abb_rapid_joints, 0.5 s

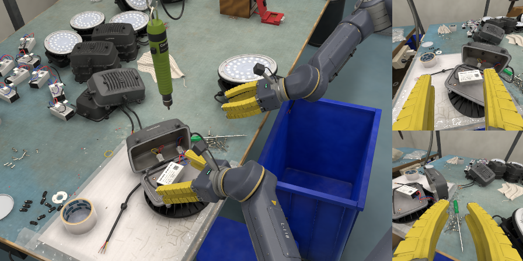R joints 65 16 -97 102 13 -69 -73, 657 117 143, 81 46 -37, 48 -87 -4, 36. L joints 9 56 -26 121 18 -62 -99, 605 410 145, 91 6 -42, 10 -99 6, 100. Camera 80 889 964, 49 -53 -69, -78 -62 -8
T_ROB_R: MoveAbsJ [64.8,16.2,-96.8,101.9,13.0,-68.8,-73.1], vmax, fine, tool0;
T_ROB_R: g_MoveTo 36.3;
T_ROB_L: MoveAbsJ [9.3,55.9,-26.3,121.3,17.8,-61.9,-99.1], vmax, fine, tool0;
T_ROB_L: g_MoveTo 100.2;

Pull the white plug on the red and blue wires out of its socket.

T_ROB_R: MoveAbsJ [60.7,-1.0,-88.0,89.1,35.2,-98.3,-68.6], vmax, fine, tool0;
T_ROB_R: g_MoveTo 35.5;
T_ROB_L: MoveAbsJ [23.1,46.1,-32.6,116.1,33.0,-83.7,-101.1], vmax, fine, tool0;
T_ROB_L: g_MoveTo 100.1;
